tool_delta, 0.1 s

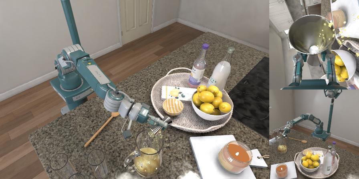R 98 525 350, 88 26 -40, -18 96 23, 21. Base. Camera 776, -1 70 72, 100 1 0

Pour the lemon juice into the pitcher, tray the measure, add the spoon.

R504496500500500515494 B500500500
